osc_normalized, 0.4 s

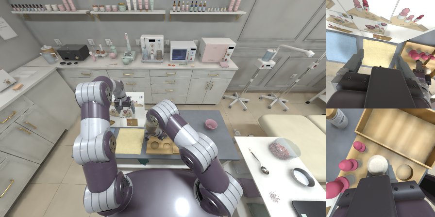R 422 -11 56, 29 -40 -87, -81 -59 0, 25. L 530 265 203, 0 0 -100, 0 -100 0, 94. Base. Head 0 48. Camera 22 2 804, 67 0 -75, 0 -100 0

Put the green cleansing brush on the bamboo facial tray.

[0.000, 0.002, -0.048, 0.000, 0.000, 0.000, 0.68, 0.000, 0.000, 0.000, 0.000, 0.000, 0.000, -1.00, 0.000, 0.000, 0.000, 0.000, 0.000]
